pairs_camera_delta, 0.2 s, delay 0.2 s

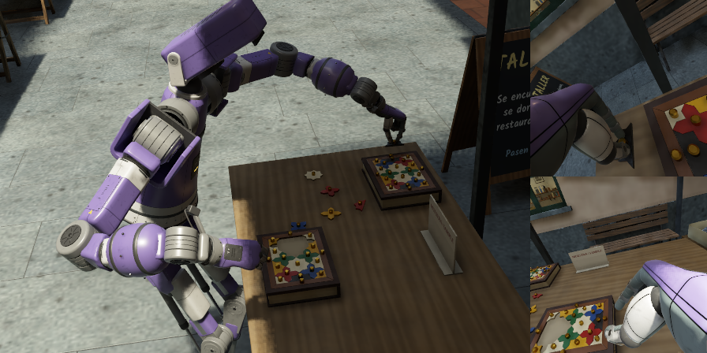R -26 179 1505, 23 23 94, 97 5 -25, 15, tips 15 26 124, 15 68 125, 6 44 74, -10 40 66. L 437 -127 2192, 9 85 52, -94 24 -23, 1, tips 15 -34 125, 16 -57 126, 7 -44 67, -10 -41 60. Base. Camera 1135, -9 -85 -51

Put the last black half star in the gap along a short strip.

R: position x=+0 y=+0 z=+0 grip=-1 thumb thumb_x=+0 thumb_y=+0 thumb_z=+0 index index_x=+0 index_y=+0 index_z=+0 middle middle_x=+0 middle_y=+0 middle_z=+0 ring ring_x=+0 ring_y=+0 ring_z=+0 | L: position x=-30 y=-3 z=-43 rotation rx=+1.0 ry=+12.2 rz=+7.8 grip=-1 thumb thumb_x=+1 thumb_y=-5 thumb_z=-1 index index_x=+0 index_y=+5 index_z=-1 middle middle_x=+0 middle_y=-1 middle_z=-1 ring ring_x=+0 ring_y=+0 ring_z=+0
